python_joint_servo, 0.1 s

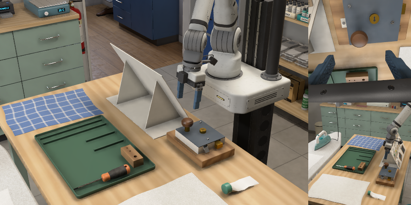R joints -32 12 129 -6 33 38, 407 203 195, 11 0 -99, 1 100 0, 90. Torso joints 609. Base. Camera 1240 1314 933, -46 -75 -47, -84 54 -2
arm.servo_j([-0.564, 0.211, 2.258, -0.110, 0.578, 0.667])
arm.gripper.move(0.090)
torso.move(0.609)
base.move(0.000, 0.000, 0.000)

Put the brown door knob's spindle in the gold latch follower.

arm.servo_j([-0.564, 0.204, 2.254, -0.108, 0.592, 0.664])
